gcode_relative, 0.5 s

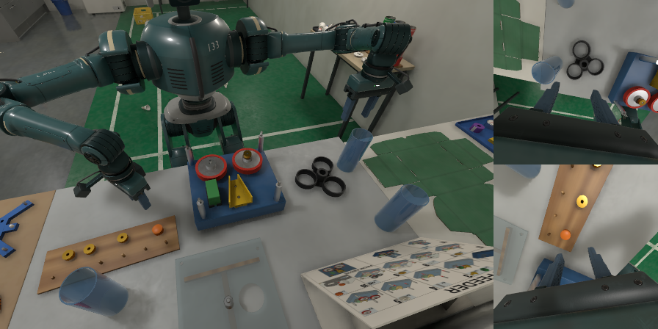R 415 -249 151, 0 1 -100, -79 -61 -1, 46. L 417 412 292, 0 0 -100, -7 -100 0, 60. Base. Camera 826 -76 693, -62 22 -76, 32 95 1

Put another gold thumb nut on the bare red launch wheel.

T1 G91 G1 X15.7 Y-62.3 Z-29.5 A-0.2 B0.2 C16.8 S46.2
